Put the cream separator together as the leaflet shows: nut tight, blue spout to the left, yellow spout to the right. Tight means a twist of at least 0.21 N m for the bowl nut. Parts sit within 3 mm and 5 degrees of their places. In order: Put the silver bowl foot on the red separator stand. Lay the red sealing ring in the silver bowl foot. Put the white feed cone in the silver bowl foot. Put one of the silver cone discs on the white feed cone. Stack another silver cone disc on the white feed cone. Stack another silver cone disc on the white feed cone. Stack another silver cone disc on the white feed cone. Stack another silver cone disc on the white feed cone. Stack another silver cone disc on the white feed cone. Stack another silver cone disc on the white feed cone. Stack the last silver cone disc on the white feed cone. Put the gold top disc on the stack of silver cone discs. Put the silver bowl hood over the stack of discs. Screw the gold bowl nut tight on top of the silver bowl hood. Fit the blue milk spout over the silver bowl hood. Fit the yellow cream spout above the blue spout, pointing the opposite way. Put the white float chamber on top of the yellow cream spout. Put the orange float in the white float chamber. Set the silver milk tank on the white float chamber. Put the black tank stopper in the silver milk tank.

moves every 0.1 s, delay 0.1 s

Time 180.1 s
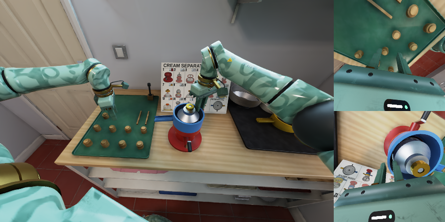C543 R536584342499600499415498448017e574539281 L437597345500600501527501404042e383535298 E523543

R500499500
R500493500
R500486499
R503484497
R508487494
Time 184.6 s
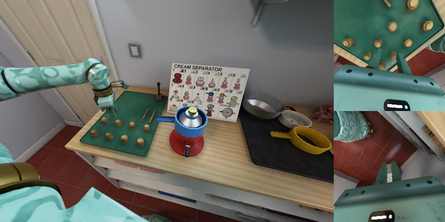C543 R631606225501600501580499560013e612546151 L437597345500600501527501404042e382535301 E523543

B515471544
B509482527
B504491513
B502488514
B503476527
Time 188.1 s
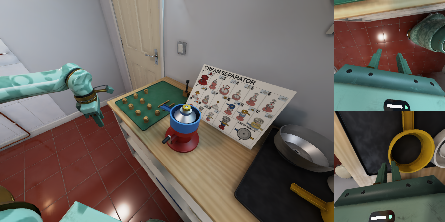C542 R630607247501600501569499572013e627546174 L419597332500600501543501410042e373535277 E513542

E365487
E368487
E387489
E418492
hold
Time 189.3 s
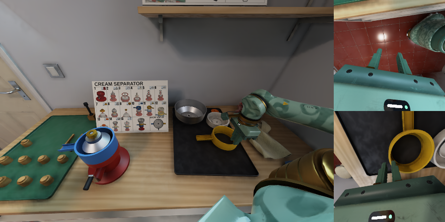C538 R579608331500600501498499600013e629548278 L369599243499600500594501466042e376537172 E468538

R494494509500497500500
R491491515500488500500
R489489519500478500521
R486489524500470500500
R485491527500465500500
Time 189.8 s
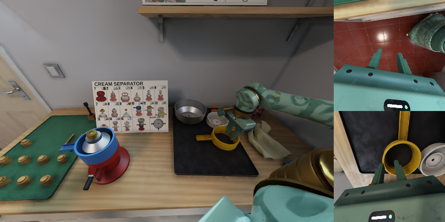C538 R575604339499600501474499597034e627546285 L369599243499600500594501466042e376537172 E468538

R486497529501464500500
R487504529501466500500
R489508527500473500500
R492510524500482500500
R495511516501491500500
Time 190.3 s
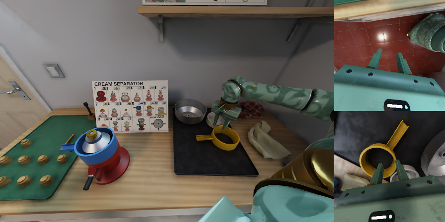C538 R566606355499600500423499564034e618544303 L369599243499600500594501466042e376537172 E468538

R497509508
R499505502
hold
hold
hold
R500504500
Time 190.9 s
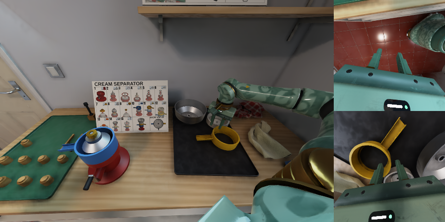C538 R566609357499600501422499563034e616544305 L369599243499600500594501466042e376537172 E468538

R500510500
R500516500
R500520500
R500518499
R500511499
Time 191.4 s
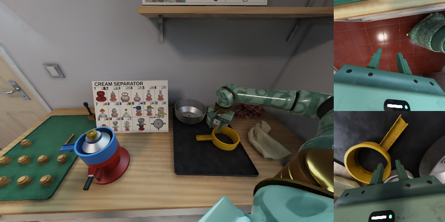C538 R565615357499600501422499563034e616544306 L369599243499600500594501466042e376537172 E468538

R500505500
hold
hold
R500499499500500500466
hold
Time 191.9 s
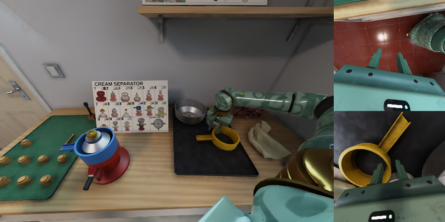C538 R565618357499600501422498563034e615545306 L369599243499600500594501466042e376537172 E468538

hold
hold
hold
hold
R501492500
R499483499
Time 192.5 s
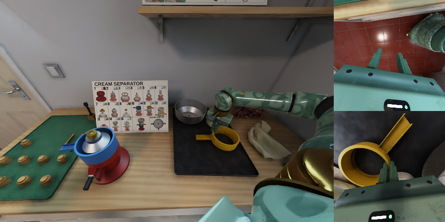C538 R565618357499600501422499563004e615545306 L369599243499600500594501466042e376537172 E468538

R493471494
R485462488500503500500
R478452482499513500500
R474447478499525500500
R473448477500534500500
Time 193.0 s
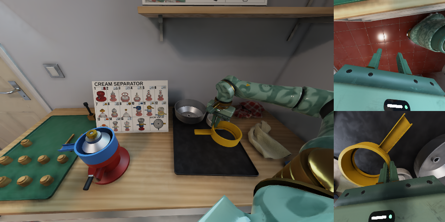C538 R558598351499600501431498573004e616543306 L369599243499600500594501466042e376537172 E468538

R473451478500540500500
R470455479499542500500
R467459478499543500500
R463464478499543500500
R460468478500543500500
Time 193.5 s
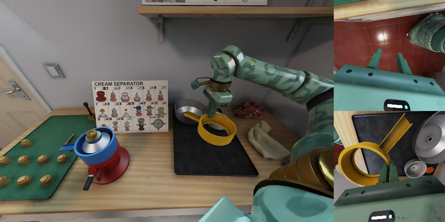C538 R545576341500600502492498600004e609540313 L369599243499600500594501466042e376537172 E468538

R456473478500542500500e466478525 Le500501500
R453477478499542501500e461478526
R451481479500543501500e455485526
R450487480500543501500
R448489482499543501500 Le500496500
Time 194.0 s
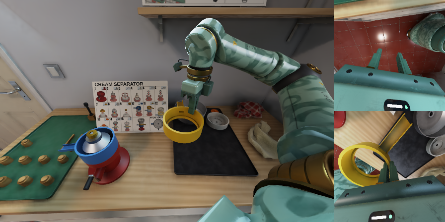C538 R519562328501600503572497569004e584530330 L369599243499600500594501466042e376538172 E468538

R446492482499543501500
R445496482500543501500
R445499482500542501500
R445500483499542501500
R444502482499542501500e440500498
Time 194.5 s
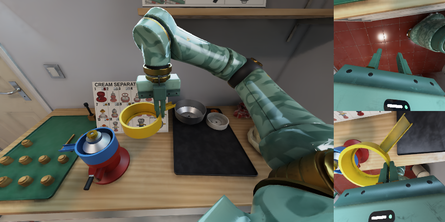C538 R494560319502600501600498504004e557531336 L369600243499600500594501466042e376538172 E468538

R441503481500538501500e441497493
R438502481500532501500 Le499500500
R439503483500520501500
R445505484500509501500
R460507487
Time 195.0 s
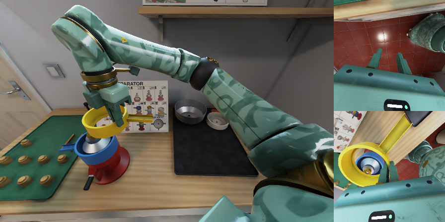C538 R462561309503600499584497446004e526530331 L369599243499600501594501466042e376537172 E468538

R474509491
R488517496
R497524499
R500524499
R500518499
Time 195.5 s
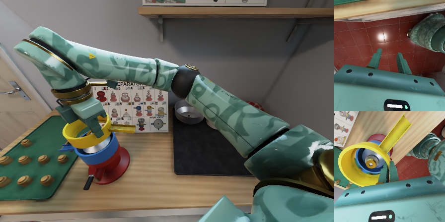C538 R449570305502600499583498444004e515536327 L369600243499600500594501466042e376537172 E468538

R500510499
hold
hold
hold
R499500499501499500500
R498501499501498500500
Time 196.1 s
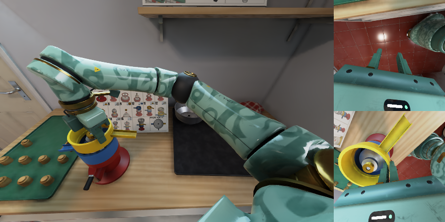C538 R449574305502600499583498444004e515538327 L369600243499600500594501466042e376537172 E468538

R498503499
R500505499500499501500
R501505499
R500504500
R500502500
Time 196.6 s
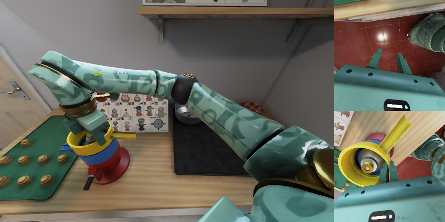C538 R449576304501600499584498446004e514540327 L369600243499600500594501466042e376537172 E468538

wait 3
R501499500
hold
R501500500500500500514
R501500499500500500511
hold
